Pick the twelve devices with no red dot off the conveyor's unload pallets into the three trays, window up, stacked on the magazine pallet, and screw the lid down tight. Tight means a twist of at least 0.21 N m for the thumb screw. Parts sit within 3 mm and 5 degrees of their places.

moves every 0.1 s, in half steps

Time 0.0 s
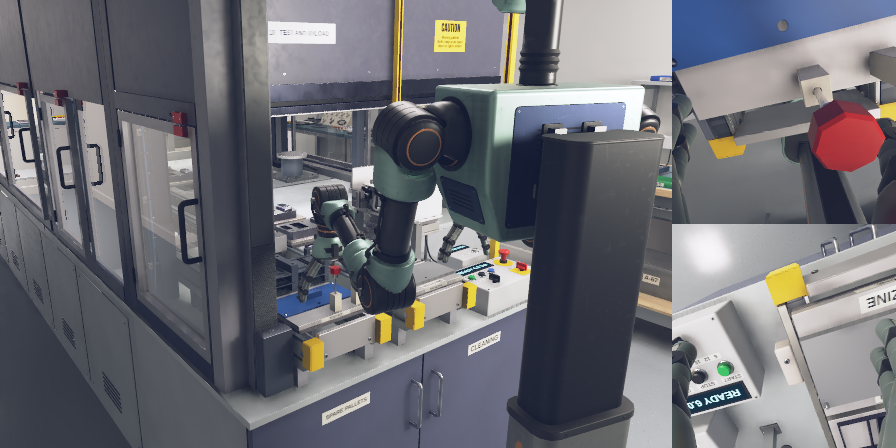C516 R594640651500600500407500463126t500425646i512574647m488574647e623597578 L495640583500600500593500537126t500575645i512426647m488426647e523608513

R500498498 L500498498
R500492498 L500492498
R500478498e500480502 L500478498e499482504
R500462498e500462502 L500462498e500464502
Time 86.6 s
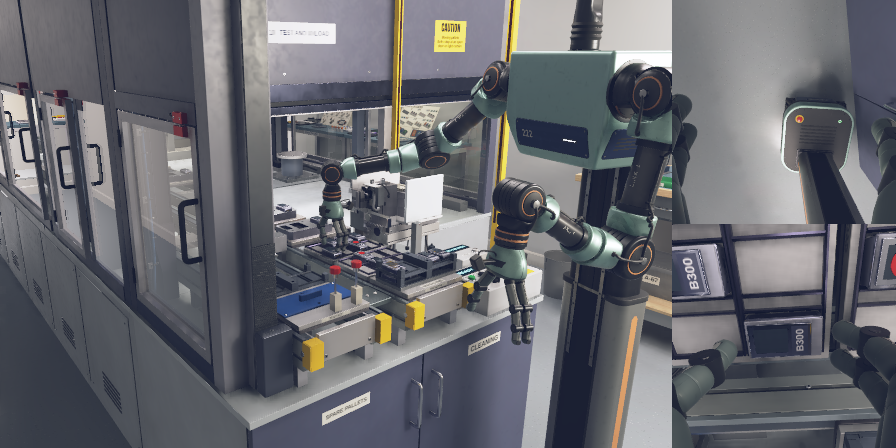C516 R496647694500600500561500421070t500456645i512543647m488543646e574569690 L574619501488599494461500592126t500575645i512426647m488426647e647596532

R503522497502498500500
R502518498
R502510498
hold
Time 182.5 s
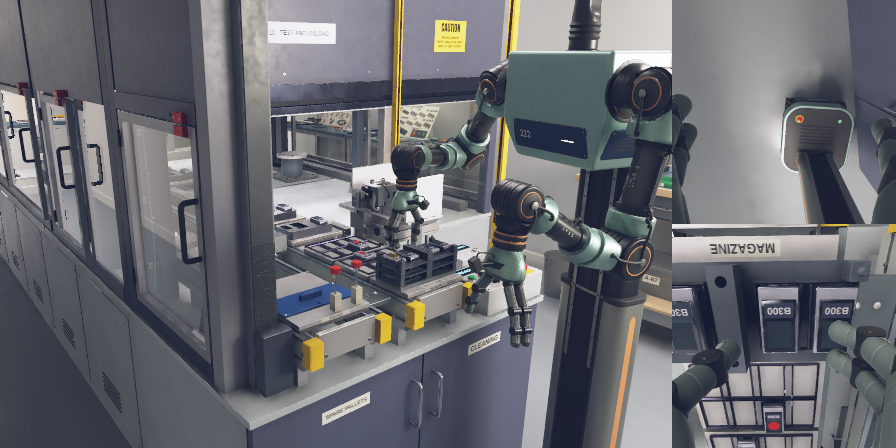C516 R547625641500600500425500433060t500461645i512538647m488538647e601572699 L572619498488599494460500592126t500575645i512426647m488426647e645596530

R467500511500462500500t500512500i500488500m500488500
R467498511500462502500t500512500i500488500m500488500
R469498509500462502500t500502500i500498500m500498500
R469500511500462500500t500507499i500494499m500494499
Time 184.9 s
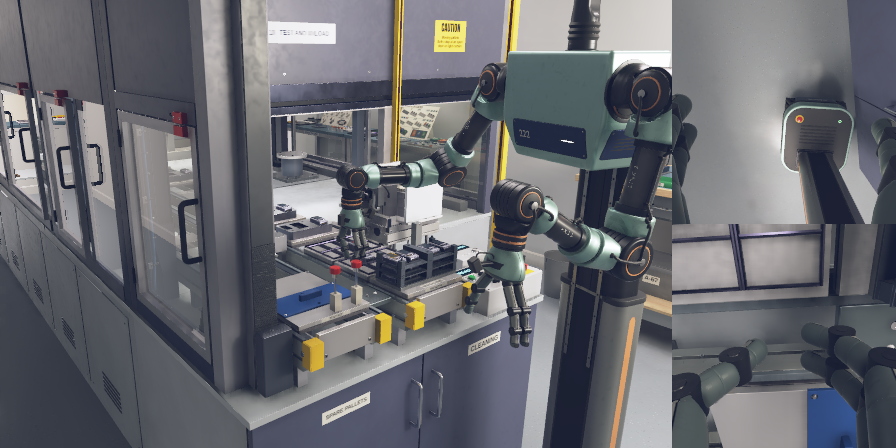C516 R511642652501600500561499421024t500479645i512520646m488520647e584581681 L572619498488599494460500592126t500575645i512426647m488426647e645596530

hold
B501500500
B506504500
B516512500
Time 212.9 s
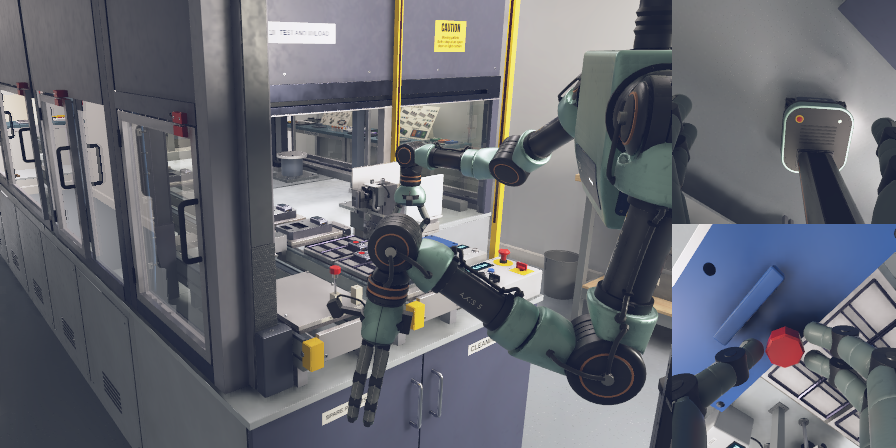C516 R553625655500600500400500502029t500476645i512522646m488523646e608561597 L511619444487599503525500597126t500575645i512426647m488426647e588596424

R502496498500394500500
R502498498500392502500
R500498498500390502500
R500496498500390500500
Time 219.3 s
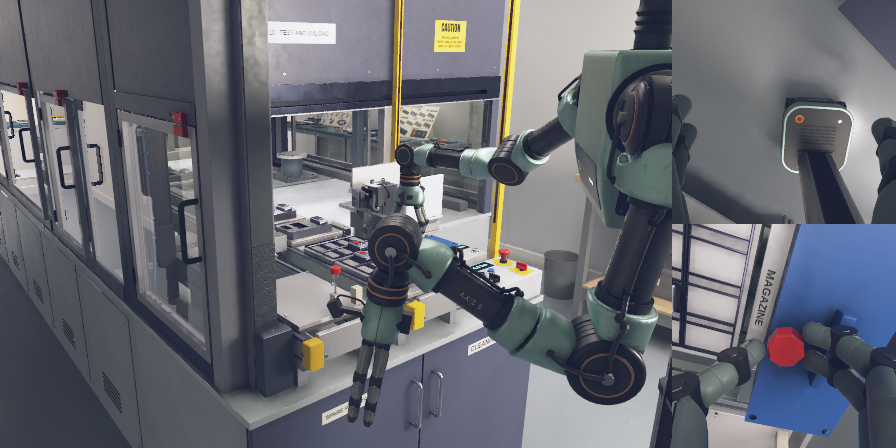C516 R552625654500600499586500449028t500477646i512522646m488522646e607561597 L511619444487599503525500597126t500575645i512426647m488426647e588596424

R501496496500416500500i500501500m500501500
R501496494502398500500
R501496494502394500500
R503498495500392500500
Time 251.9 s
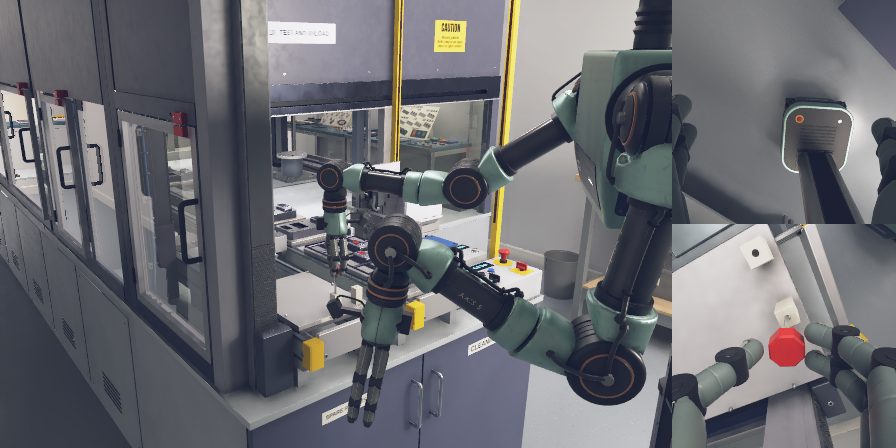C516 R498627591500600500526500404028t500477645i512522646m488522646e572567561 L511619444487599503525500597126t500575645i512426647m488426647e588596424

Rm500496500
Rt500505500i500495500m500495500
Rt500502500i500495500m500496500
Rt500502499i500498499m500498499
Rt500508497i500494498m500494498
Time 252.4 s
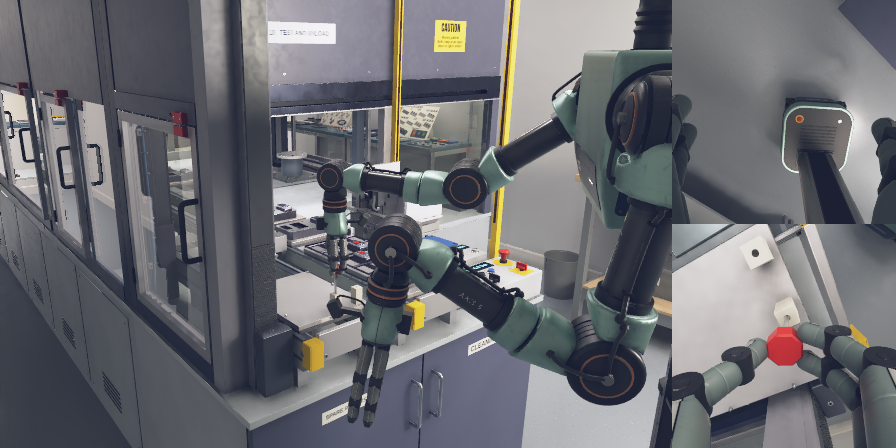C516 R498627591500600500526500404020t500480646i512518647m488516647e572567561 L511619444487599503525500597126t500575645i512426647m488426647e588596424

Rt500515494i500491496m500491496
R502494498t500516494i500489496m500489496
R502474498t500515494i500488496m500488496
R502452498
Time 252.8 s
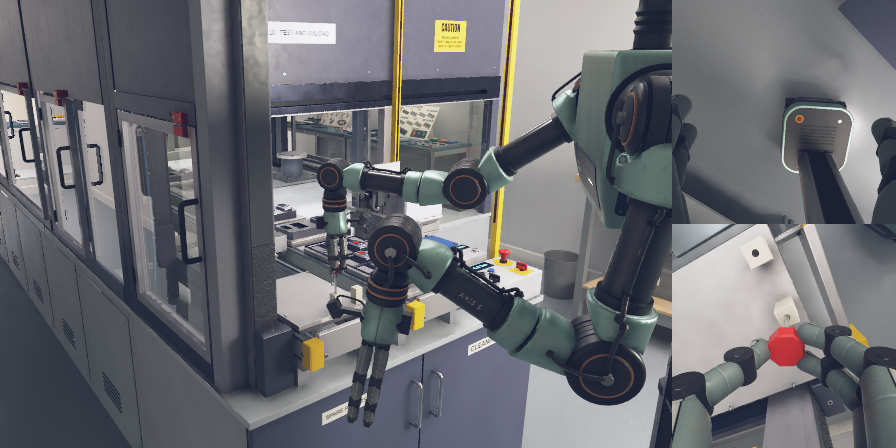C516 R498625591500600500526500404017t500483645i512518646m488516646e572567561 L511619444487599503525500597126t500575645i512426647m488426647e588596424

R502438498
R503438505i500488496
R504444536t500510496i500492497m500493497
R511452568
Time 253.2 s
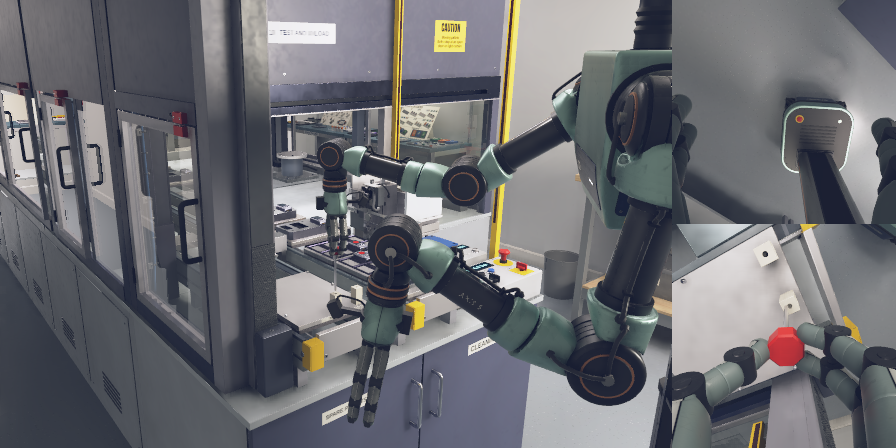C516 R498613594500600501526501404017t500482645i512517646m488516646e572564564 L511619444487599503525500597126t500575645i512426647m488426647e588596424

R536460586
R561466584i500491497
R588470565
R606474540
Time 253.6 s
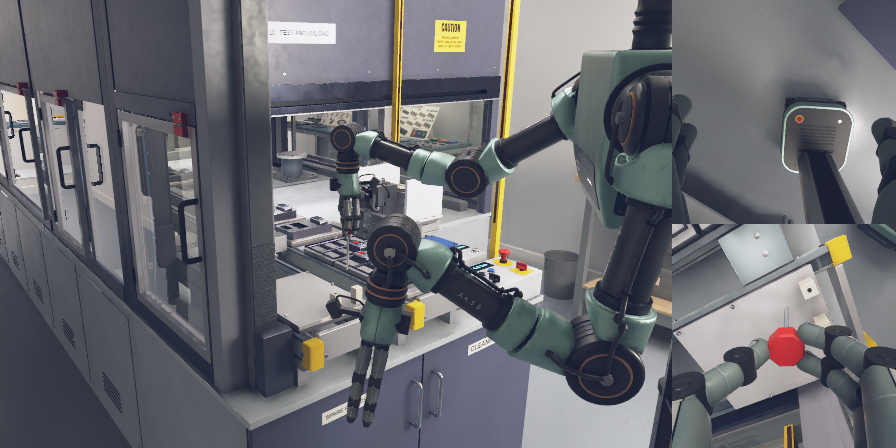C516 R509606611500600500526500404017t500482645i512518646m488516646e579564575 L511619444487599503525500597126t500575645i512426647m488426647e588597424

R615476528m500491497
R615476528t500512495i500489496m500490497
R611480535t500514495i500488496m500489497
R607486545t500515494m500489496
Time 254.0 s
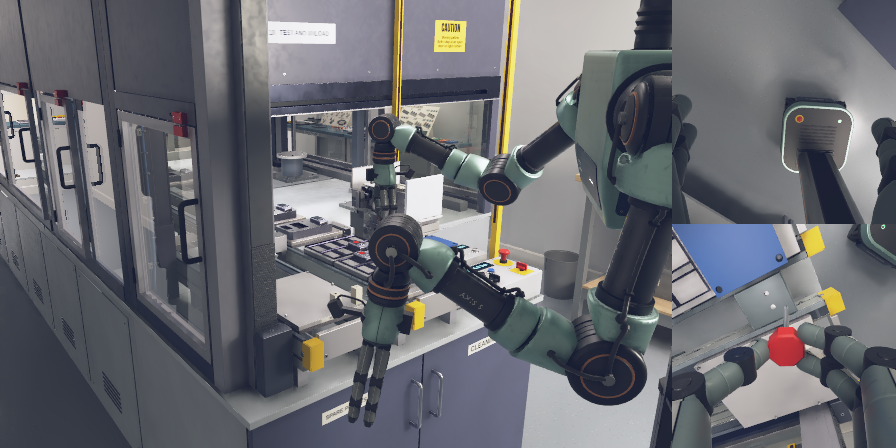C516 R532602618500600501527501404017t500483645i512518646m488516646e602570587 L511619444487599503525500597126t500575645i512426647m488426647e588596424

R602492556
R596498565
R593500568t500512495i500489496m500490496
R588498565t500509496i500491497m500492497
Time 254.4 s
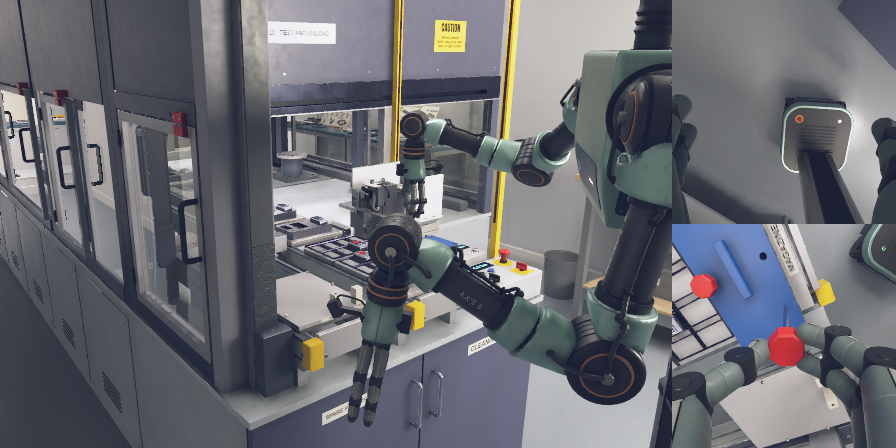C516 R553602631500600500526500404017t500483645i512517646m488516646e625560601 L511619444487599503525500597126t500575645i512426647m488426647e588596424

R571500551
R551504536
R527504516
hold
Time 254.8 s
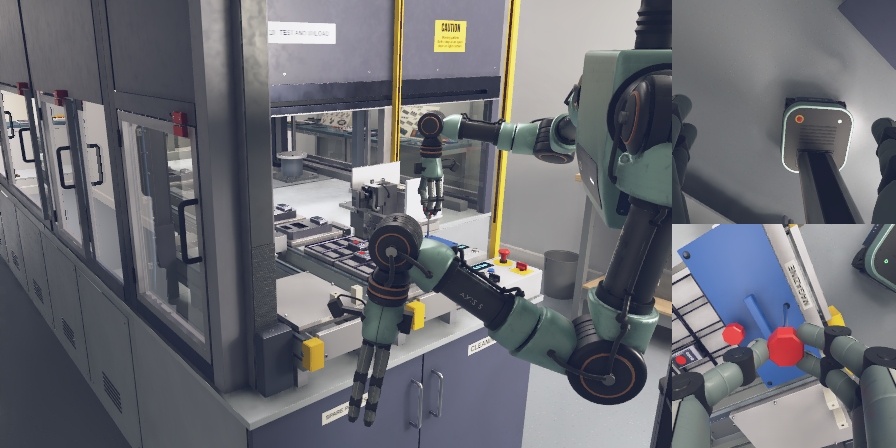C516 R564603640500600500526500404017t500482645i512517646m488515646e636550606 L511619444487599503525500597126t500575645i512426647m488426647e588596424

hold
hold
hold
hold
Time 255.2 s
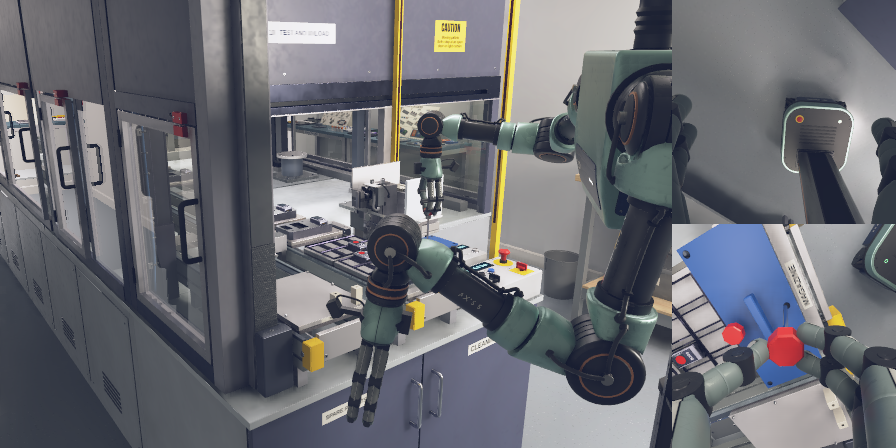C516 R564603640500600500526500404017t500482645i512517646m488515646e636550606 L511619444487599503525500597126t500575645i512426647m488426647e588596424

R505496497
hold
R503496497
hold
hold
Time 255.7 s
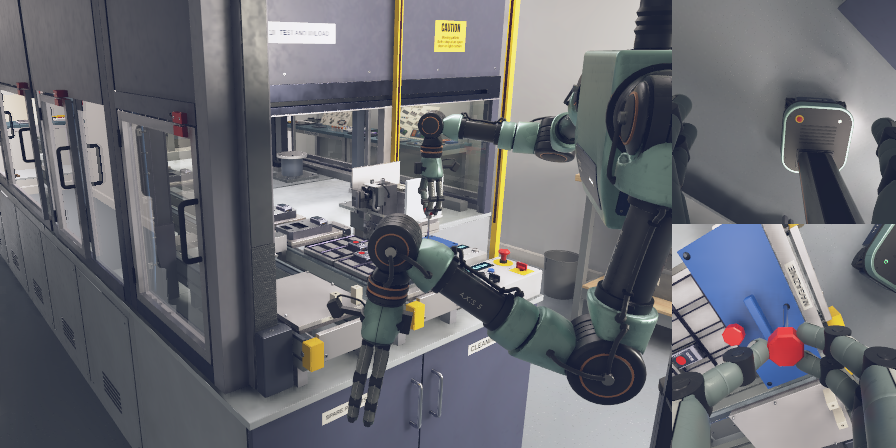C516 R564602640500600500526500404017t500482645i512517646m488515646e636549606 L511619444487599503525500597126t500575645i512426647m488426647e588596424

R501504496
R501510496
R501514496
R503514497
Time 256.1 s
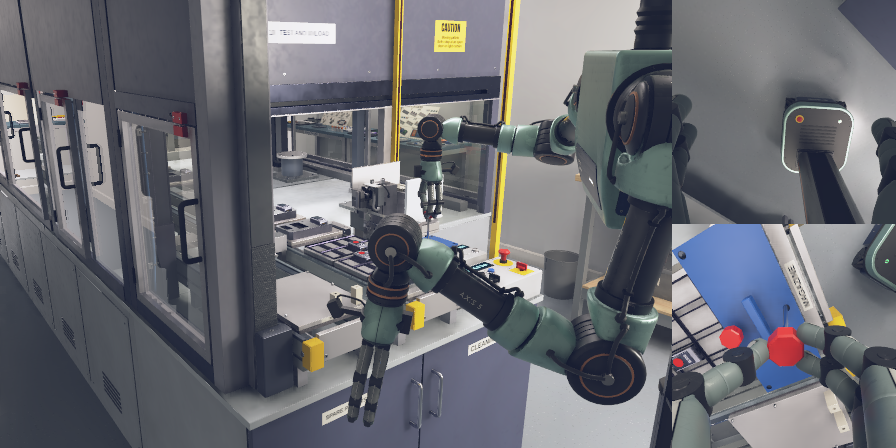C516 R564605640500600500526500404017t500482645i512517646m488515646e636551605 L511619444487599503525500597126t500575645i512426647m488426647e588596424

hold
R501500496
hold
hold
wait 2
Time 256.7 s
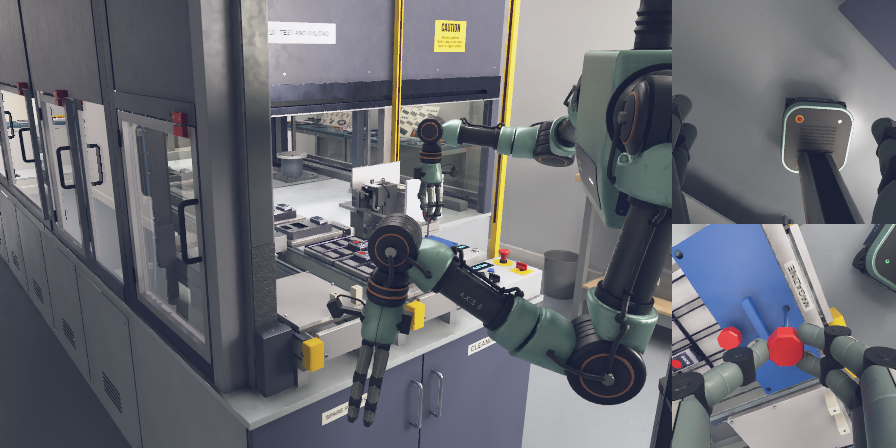C516 R564606640500600500526500404017t500482645i512517646m488515646e636552605 L511619444487599503525500597126t500575645i512426647m488426647e588596424

hold
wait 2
R501512496
R501530494
R503544495
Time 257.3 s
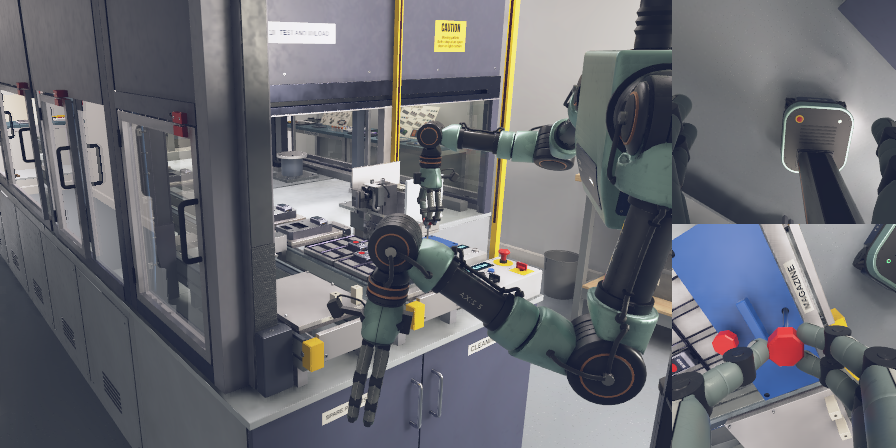C516 R564611639500600500526500404017t500482645i512517646m488515646e635554604 L511619444487599503525500597126t500575645i512426647m488426647e588596424

R503550497
R503552497
R501552496
R503540497
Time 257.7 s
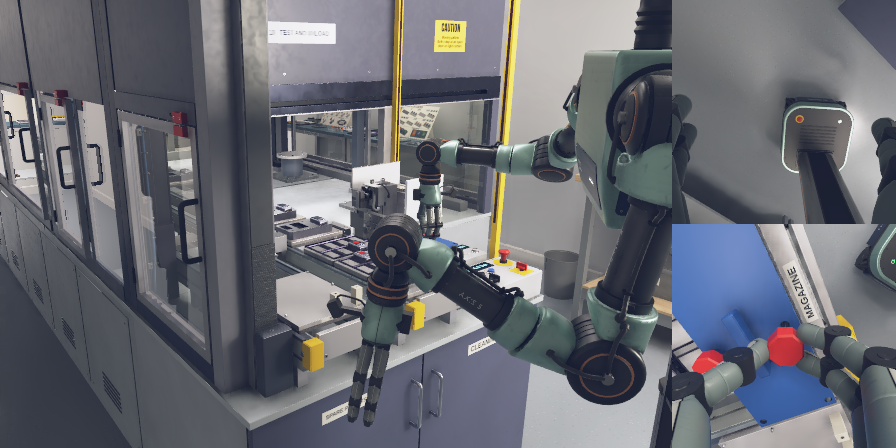C516 R564622639500600500526500404017t500482645i512517646m488515646e634560600 L511619444487599503525500597126t500575645i512426647m488426647e588596424

R501528496
R502512498
hold
R501496496t500512496i500491497
hold
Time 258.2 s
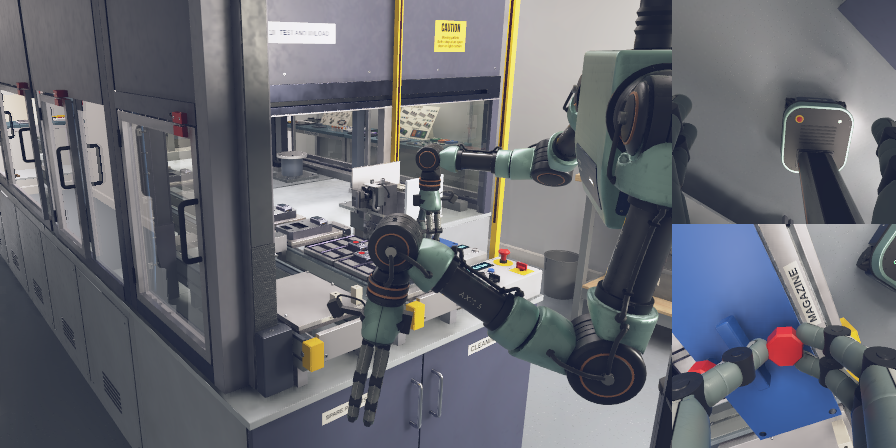C516 R564625639500600500526500404017t500482645i512517646m488515646e633562599 L511619444487599503525500597126t500575645i512426647m488426647e588596424

hold
hold
R501498496500518500500
R501498496500550500500
R501500496500574500500t500513495i500490496m500492497
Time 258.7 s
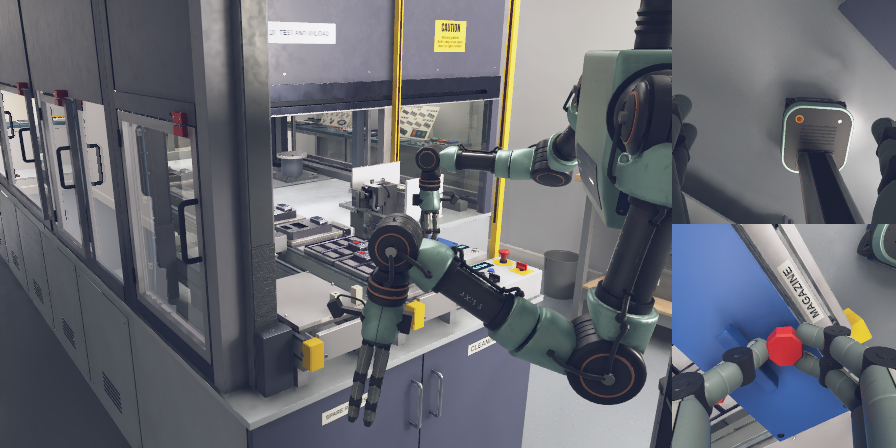C516 R564625640500600500503500400017t500482645i512517646m488515646e633563599 L511619444487599503525500597126t500575645i512426647m488426647e588596424

R503500497502580500500t500515495i500489496m500491497
R503498495502580500500t500515494i500488496m500490497
R503498495500582500500
R501500494500582502500i500489496
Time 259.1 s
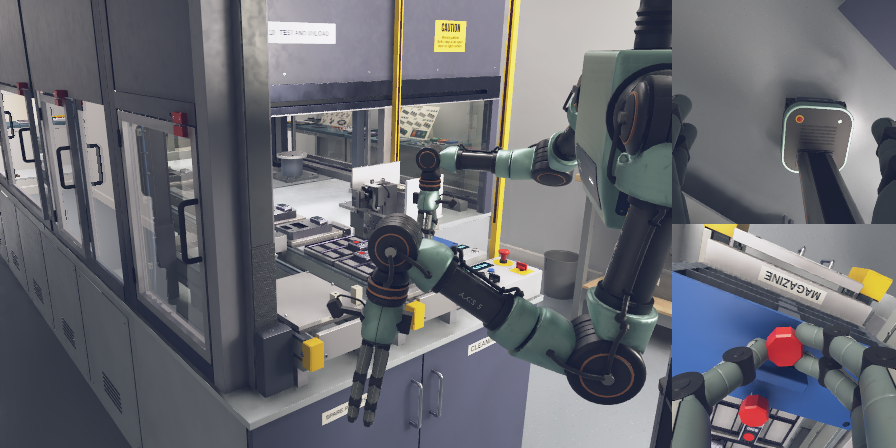C516 R564625640500600501447501415017t500482645i512516646m488514646e633562599 L511619444487599503525501597126t500575645i512426647m488426647e588596424

R501500494500582502500
R503498495500582500500
R501498494498582500500
R501500494500582500500
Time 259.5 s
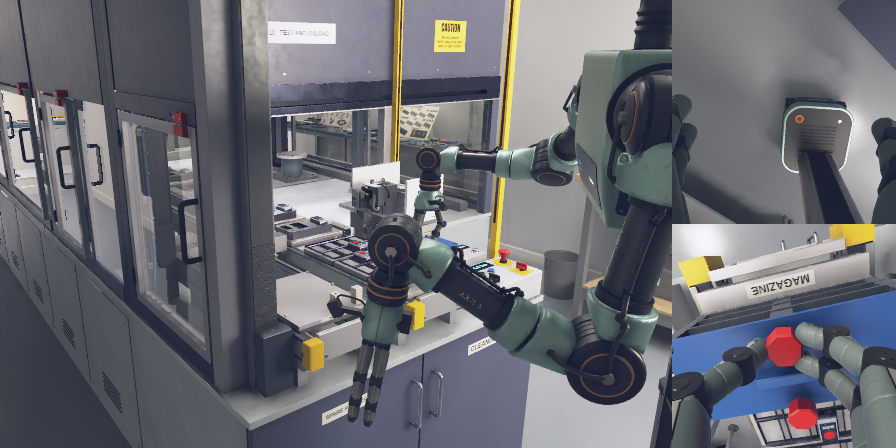C516 R564625640500600500408500460017t500481645i512516646m488514646e633562599 L511619444487599503525500597126t500575645i512426647m488426647e588596424

R501500494500582500500
R501498494500582500500
R501498494500580500500
R501498494500580500500
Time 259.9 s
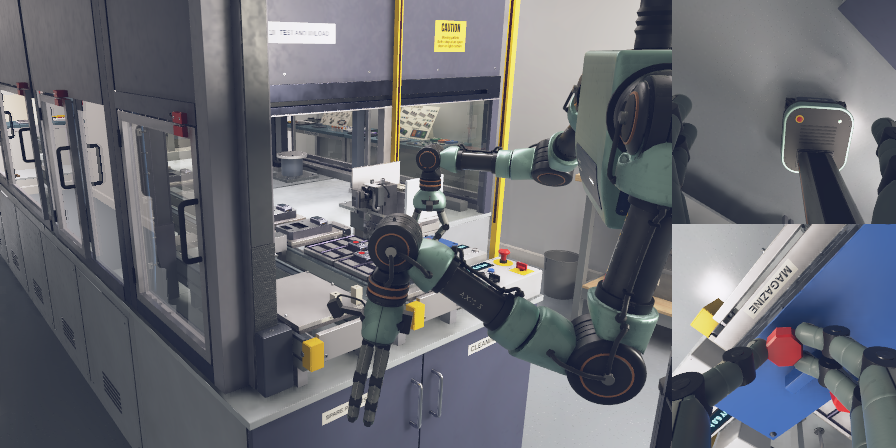C516 R564625640501600501402501518017t500482645i512516646m488514646e633562599 L511619444487599503525501597126t500575645i512426647m488426647e588596424

R502500492500582502500
R502498492500582502500
R499498494500582500500
R499500494500580500500
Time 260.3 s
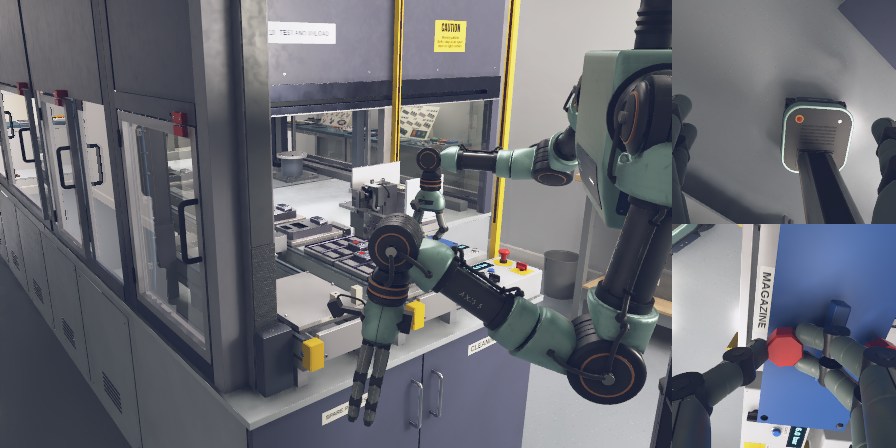C516 R565625639501600500429500570017t500482645i512516646m488514646e633562599 L511619445487599503525500597126t500575645i512426647m488426647e588596424

R499498494500580500500
R499498494500582500500
R499500494500582502500
R499500494500582502500
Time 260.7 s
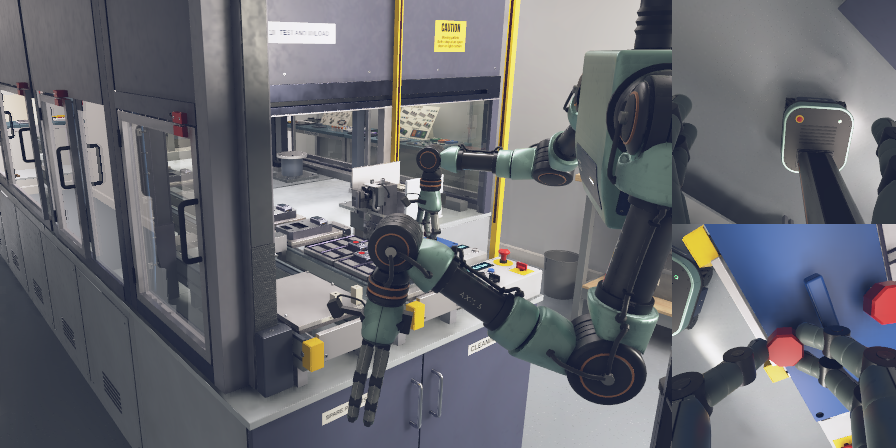C516 R565625639500600500480500598017t500482645i512517646m488515646e633562599 L511619444487599503525500597126t500575645i512426647m488426647e588596424

R499498494500582502500
R499498494500582500500
R497498495500582500500
R499498496500582500500
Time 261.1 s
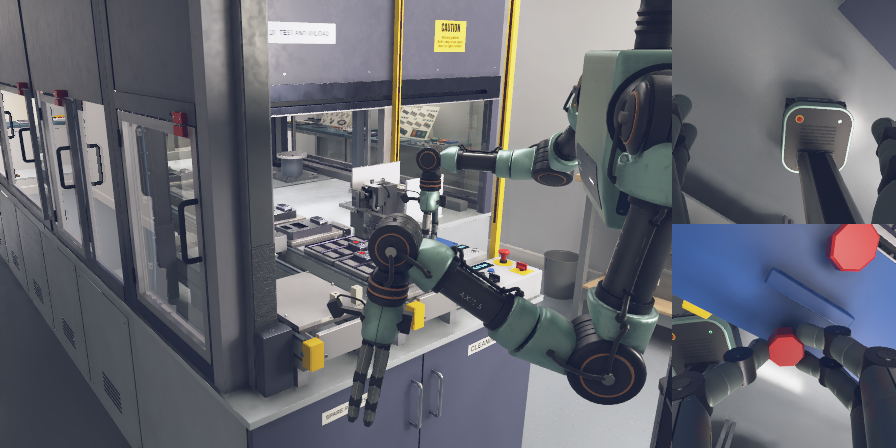C516 R564625639500600500540500592017t500482645i512517646m488515646e633562599 L511619444487599503525500597126t500575645i512426647m488426647e588596424

R499500496500580502500
R499498496500582502500
R499498496500582500500
R499500496500582500500
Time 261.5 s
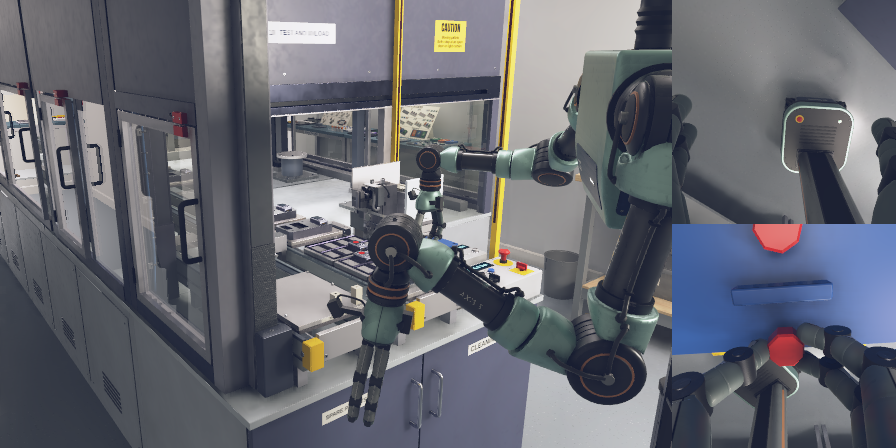C516 R564625639500600500584500554017t500482645i512517646m488515646e633562599 L511619444487599503525500597126t500575645i512426647m488426647e588596424

R499500496500582500500
R499500496500582502500
R499498496500580502500
R501498496500580500500
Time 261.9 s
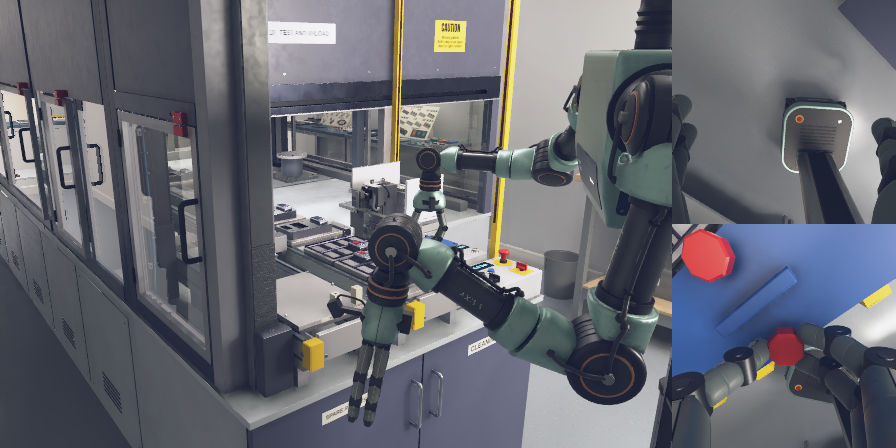C516 R564625639500600500600500498017t500482645i512517646m488515646e633562599 L511619444487599503525500597126t500575645i512426647m488426647e588596424

R501500496500566500500
R501500496500536500500
hold
hold
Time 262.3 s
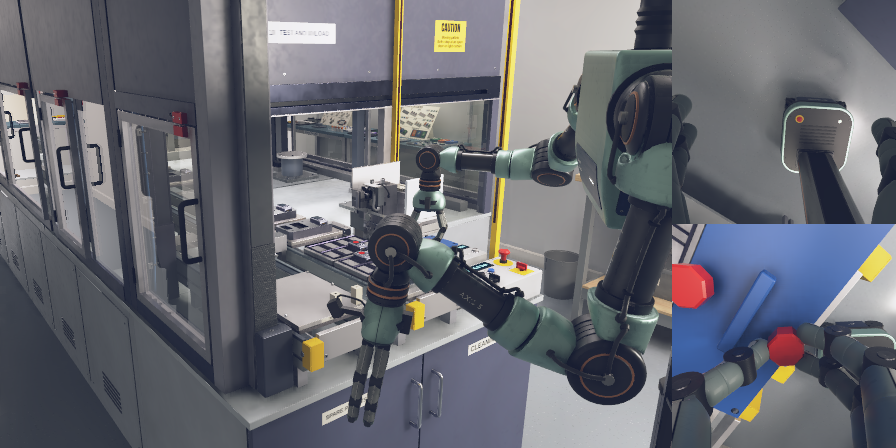C516 R564625639500600500597500474017t500482645i512517646m488515646e633563599 L511619444487599503525500597126t500575645i512426647m488426647e588596424

R500498498500500500500
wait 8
Rt500507498i500494498m500494498
Rt500499500i500499500m500499500
Rt500498500i500501500m500501500
Rt500497500i500503500m500503500
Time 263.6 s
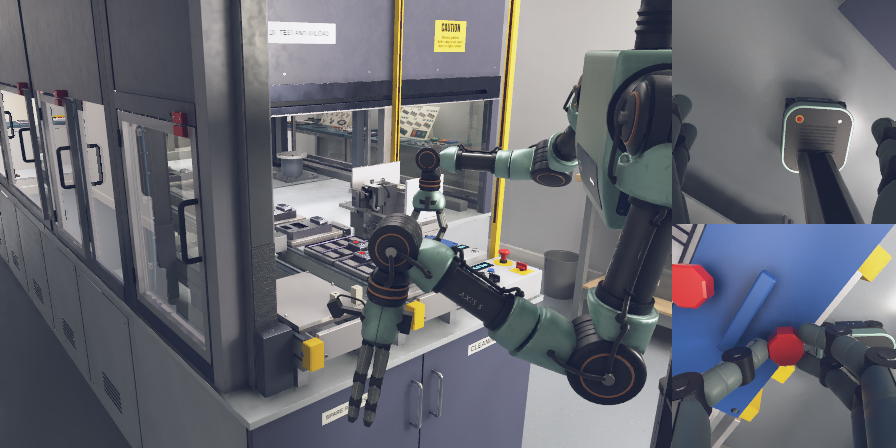C516 R564625639500600500597500474020t500480645i512519646m488516646e632563599 L511619444487599503525500597126t500575645i512426647m488426647e588596424

Rt500497500i500504500m500504500
hold
Rt500499500
R503496497
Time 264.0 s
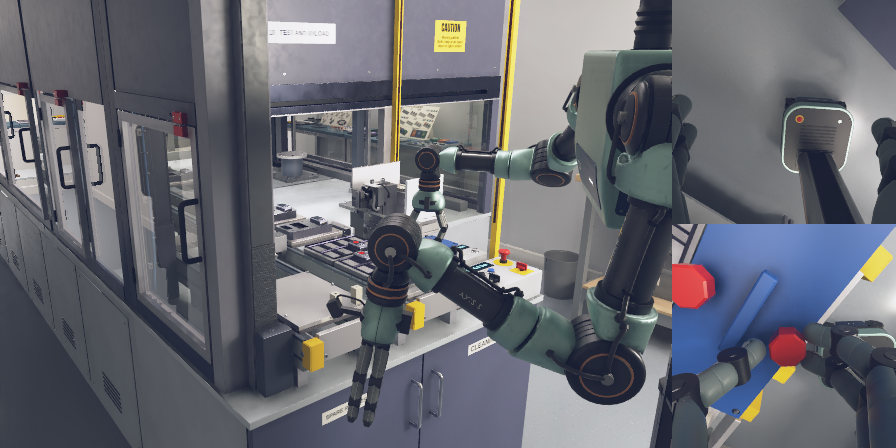C516 R564625639500600500597500474026t500478645i512522646m488520647e632563599 L511619444487599503525500597126t500575645i512426647m488426647e588596424

Rt500499500m500503500
R502498498
R502498498500476500500
R501498496500434500500t500499500
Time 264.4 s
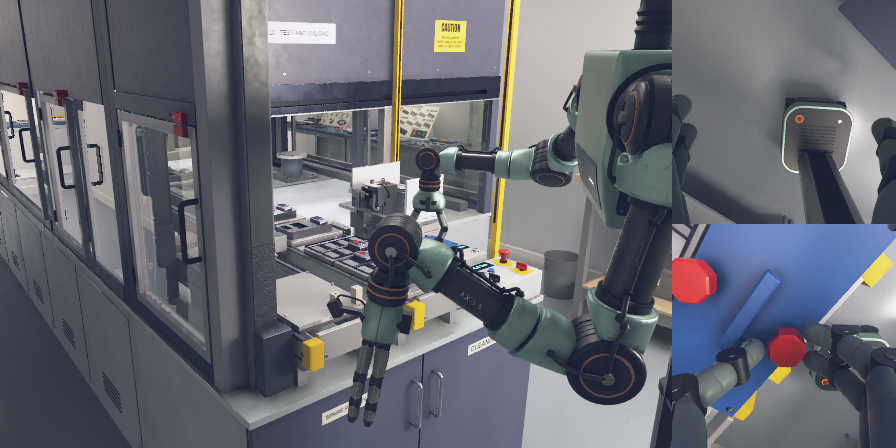C516 R564625639500600500599500487028t500477645i512522646m488522647e632563599 L511619444487599503525500597126t500575645i512426647m488426647e588596424

R501498496500404500500
R501498496500394502500
R503496497500392502500
R503496497500390500500
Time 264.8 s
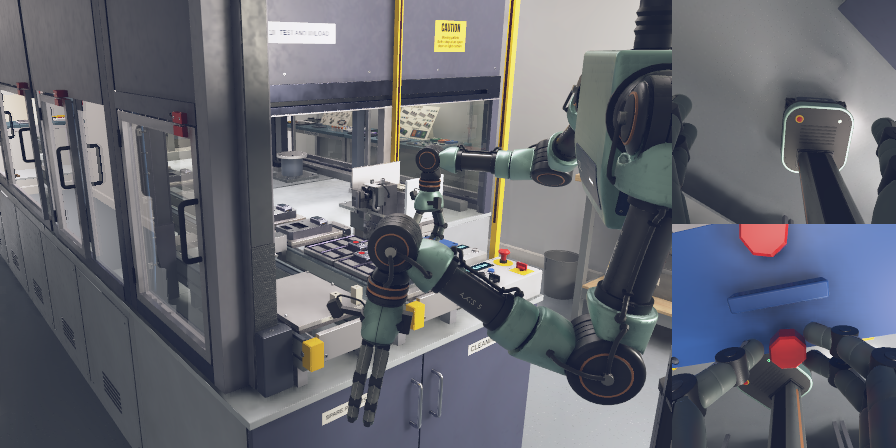C516 R564625639500600499581501559029t500476645i512522646m488522647e633563599 L511619444487599503525500597126t500575645i512426647m488426647e588596424

R503498495500390500500
R503498495500392500500
R505496497502392500500
R504496499500392500500
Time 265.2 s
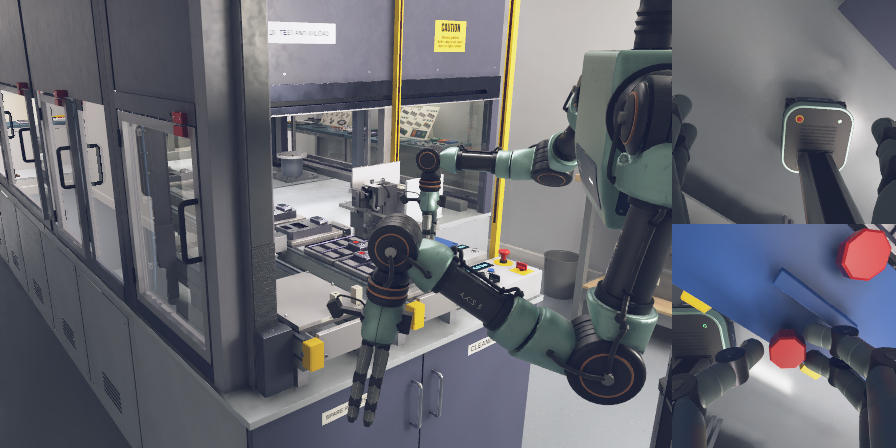C516 R564625639500600500514500599029t500476645i512522646m488522647e633563599 L511619444487599503525500597126t500575645i512426647m488426647e588596424

R503498497500394500500
R503498497500394500500
R502498498500394500500
R502496498500392500500
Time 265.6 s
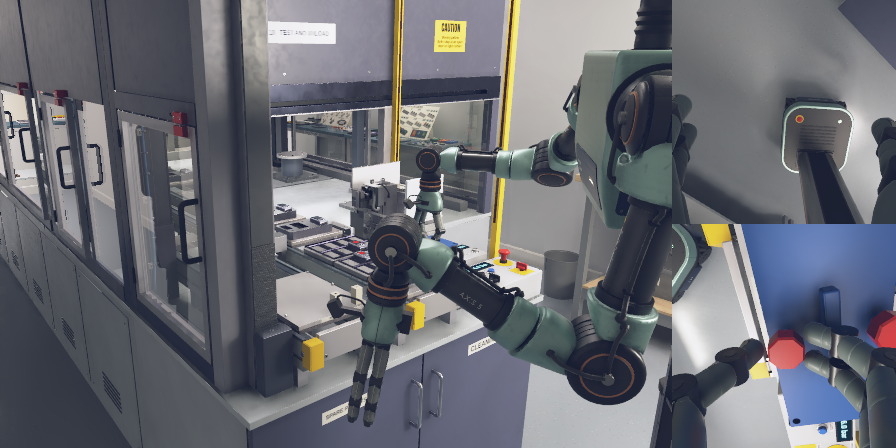C516 R564626639501600500441500581029t500476645i512522646m488522647e633563599 L511619444487599503525500597126t500575645i512426647m488426647e588596424

R503496497500390500500
R504496499500390500500
R502498498500394500500
R502498498500392500500
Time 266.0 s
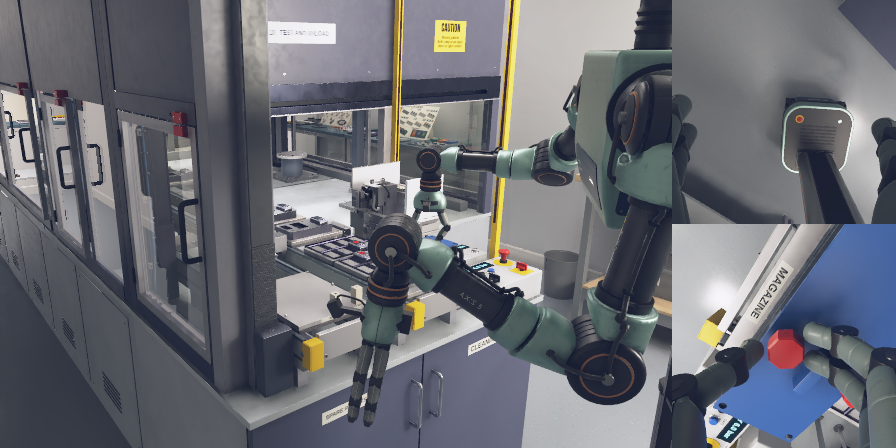C516 R565626639501600500401501515029t500476645i512522646m488522647e633562599 L511619444487599503525500597126t500575645i512426647m488426647e588596424

R502498498500392500500
R502496500500390500500
R500496500500394500500
R500496498500394500500
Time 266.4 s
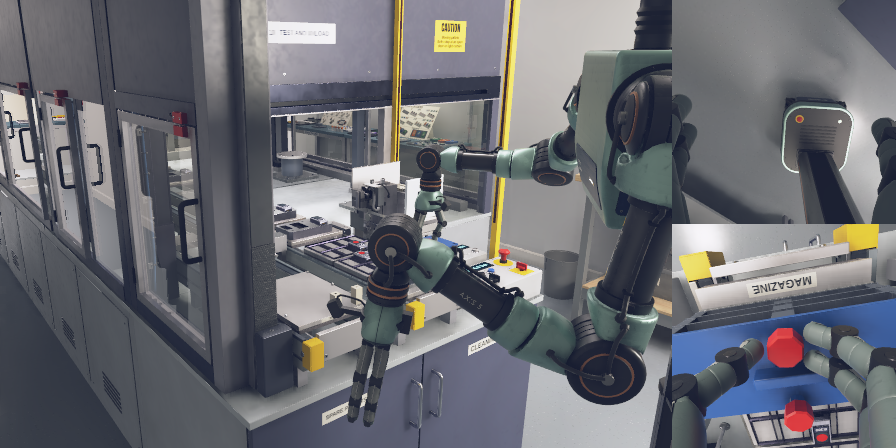C516 R564625640500600500420500440029t500476645i512522646m488522647e633562599 L511619444487599503525500597126t500575645i512426647m488426647e588596424

R500498498500392500500
R500498498500392500500
R500498498500392500500
R501498496500392500500
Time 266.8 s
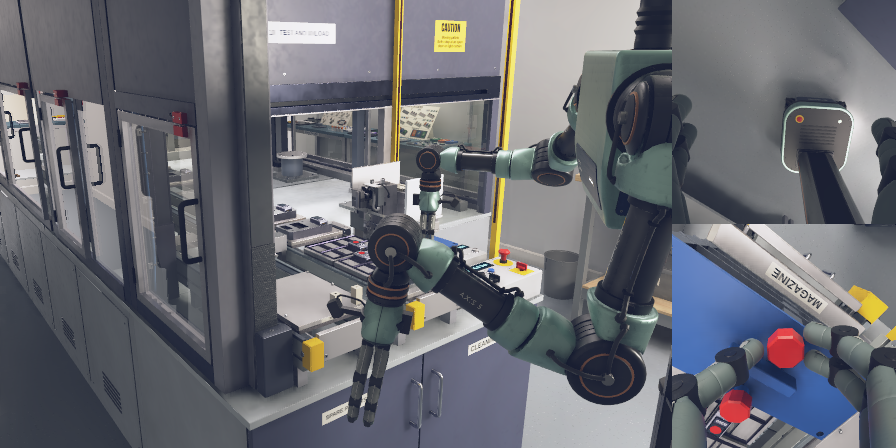C516 R564626640500600500486500401029t500476645i512522646m488522647e633562599 L511619444487599503525500597126t500575645i512426647m488426647e588596424

R501496496500392500500
R499496496500392500500
R498496498500394500500
R500498498500392500500
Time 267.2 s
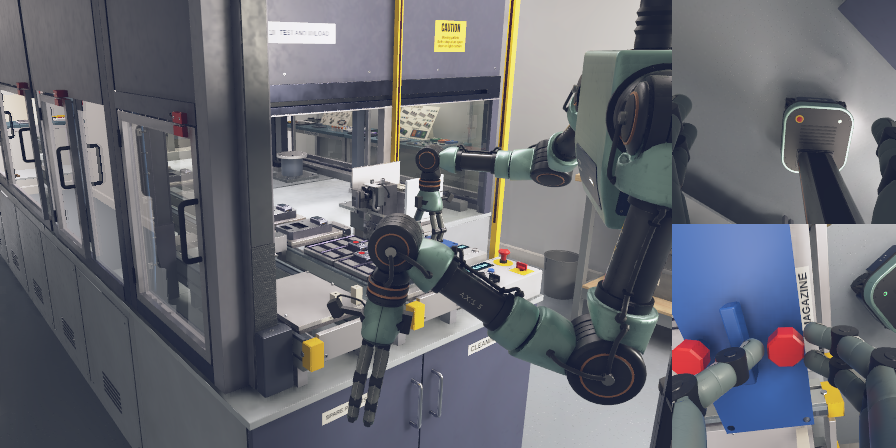C516 R564625640500600500560500420029t500477645i512522646m488522647e632563599 L511619444487599503525500597126t500575645i512426647m488426647e588596424

R501498496500418502500
R501498496500456502500
Rt500499501
hold
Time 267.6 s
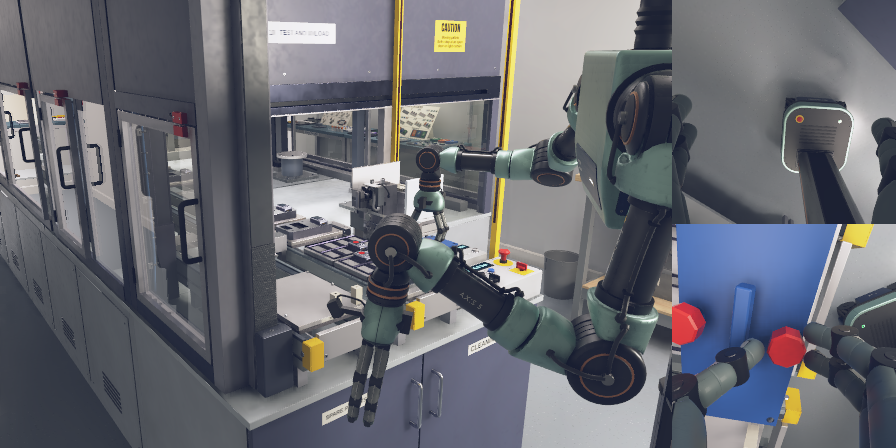C516 R564626639499600500580500441028t500477645i512522646m488522647e633563599 L511619444487599503525500597126t500575645i512426647m488426647e588596424

hold
R502494498t500505500i500495500m500495500
R504494499
R504494499t500506500m500495500
R503496497500508500500t500501500i500495500m500495500
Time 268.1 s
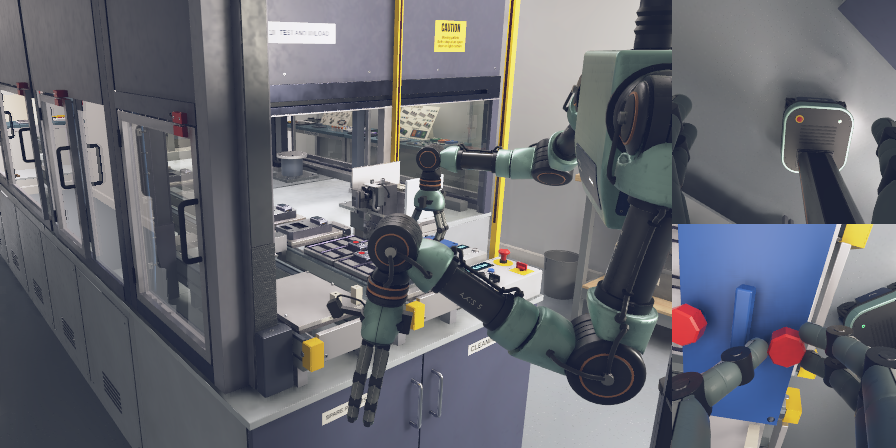C516 R564625640499600500580500440022t500480646i512519647m488519647e633562599 L511619444487599503525500597126t500575645i512426647m488426647e588596424

R503496497500544500500t500504498i500497499m500497499
R502496498500582500500t500510496i500493497m500493497
R502498498502604500500t500517493i500490496m500489495
R502498498500610498500i500490496m500488495
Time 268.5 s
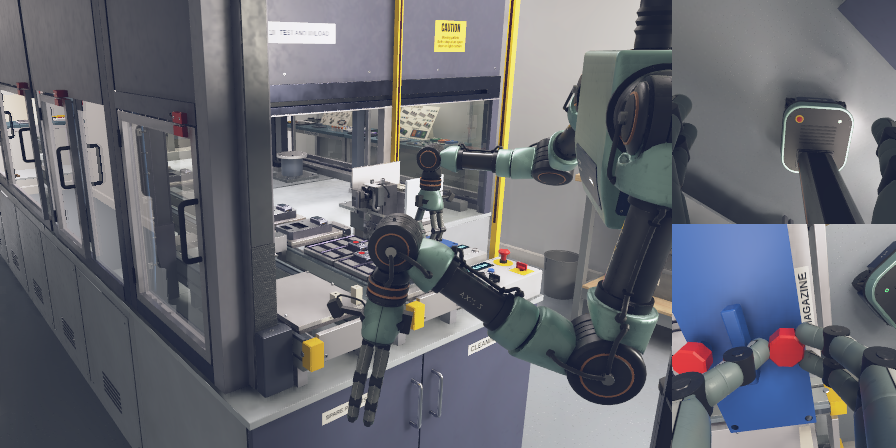C516 R564625640499600500542500409018t500482645i512516646m488518646e633562599 L511619444487599503525500597126t500575645i512426647m488426647e588596424

R503496497500608500500t500515494m500487496
R503496497500610500500
R503496497500606500500m500488496
R503496497500610500500
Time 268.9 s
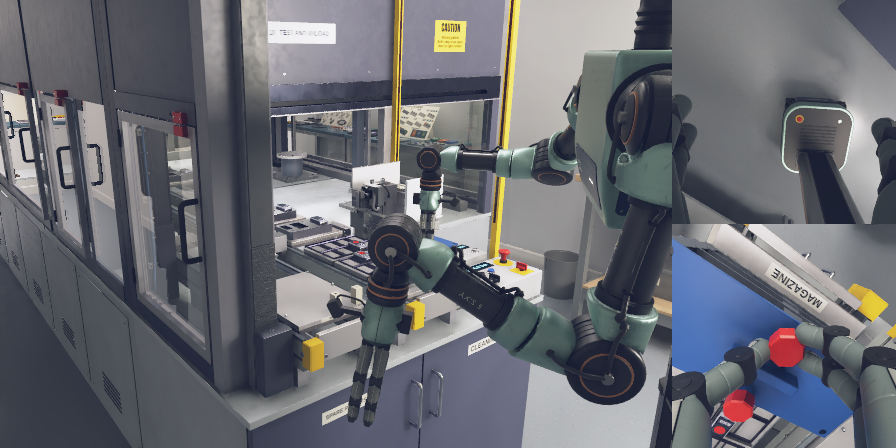C516 R564625640500600500465500406017t500483645i512516646m488517646e633562599 L511619444487599503525500597126t500575645i512426647m488426647e588596424

R503496497500608500500
R503496497500608500500
R503496497500608500500
R503496497500608500500
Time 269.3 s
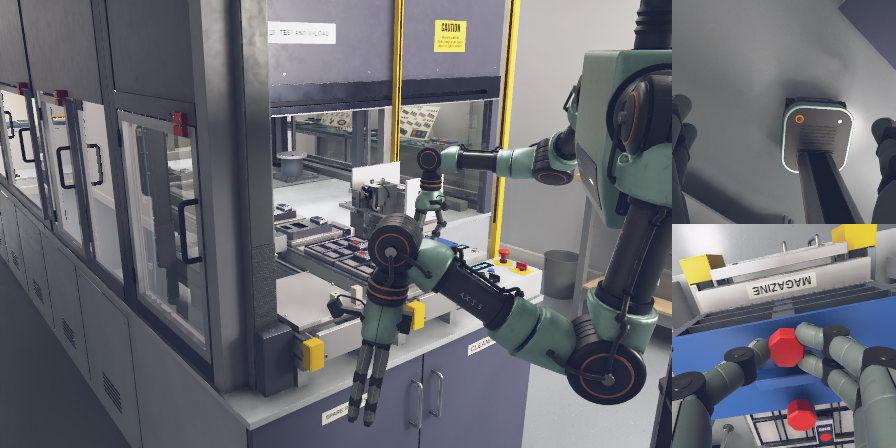C516 R565625639500600500409500459017t500483645i512516646m488517646e634562599 L511619444487599503525500597126t500575645i512426647m488426647e588596424

R501496496500608500500
R501496496500610500500
R501496496500610500500
R501498496500606500500
